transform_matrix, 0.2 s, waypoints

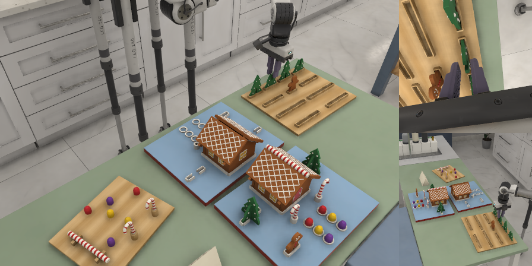R 621 133 74, 0 0 -100, -100 5 0, 18. Base. Camera 1254 -779 781, -55 48 -68, 66 75 0
matrix: -0.045 -0.999 -0.001 0.621 -0.999 0.045 -0.004 0.133 0.004 0.001 -1.000 0.074; gripper: 0.018
base: 0.000 0.000 0.000

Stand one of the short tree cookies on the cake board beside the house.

matrix: -0.045 -0.999 -0.001 0.621 -0.999 0.045 -0.005 0.133 0.005 0.001 -1.000 0.062
